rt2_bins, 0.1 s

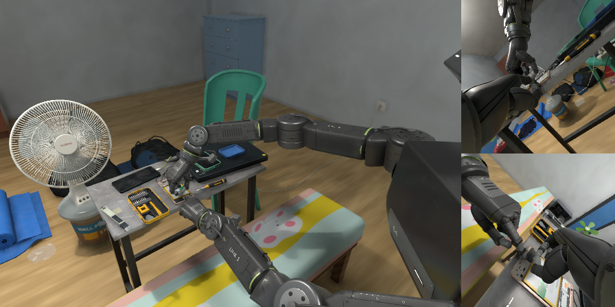R 672 -296 22, 0 0 -100, 67 74 0, 0, tips 15 34 90, 16 43 92, 6 37 57, -8 35 50, -18 34 46. L 629 -247 -17, 42 -41 -81, -58 56 -59, 0, tips 27 -66 79, 24 -92 102, 5 -34 54, -8 -31 50, -19 -32 46. Camera 416 414 602, 11 -86 -50, -99 -12 0

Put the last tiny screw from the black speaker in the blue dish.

0 125 121 137 128 128 128 255 128 128 128 128 128 128 128 128 128 128 128 128 128 128 128 128 128 131 128 128 128 255 128 128 128 128 128 127 128 128 128 128 128 128 128 128 128
